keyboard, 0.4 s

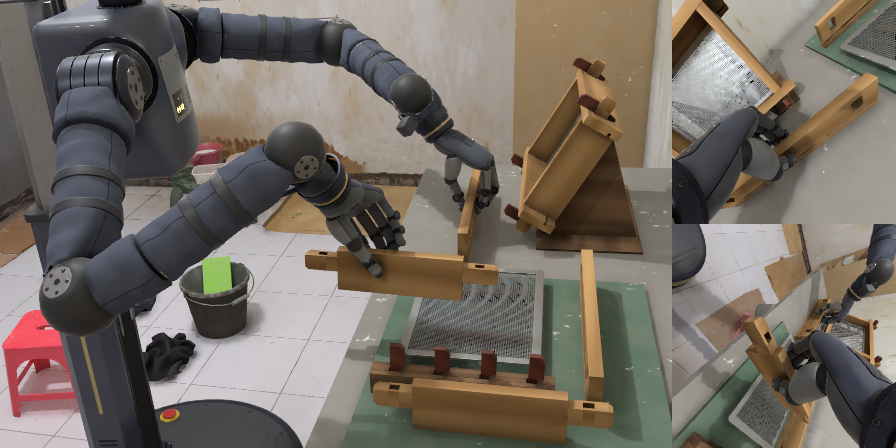R 20 479 925, 46 87 -18, 12 14 98, 10, tips 17 34 124, 22 60 125, 4 58 125, -12 55 121, -28 55 109. L 199 541 1253, 1 100 -1, -94 1 34, 10, tips 17 -35 123, 22 -60 125, 4 -59 125, -12 -57 121, -27 -56 109. Camera 1413, -3 41 91, 100 8 0

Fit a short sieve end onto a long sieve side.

R> a6 f7 w60 x10 L> d7 r1 s7 x10 thumb -1 0 1 little 1 2 0
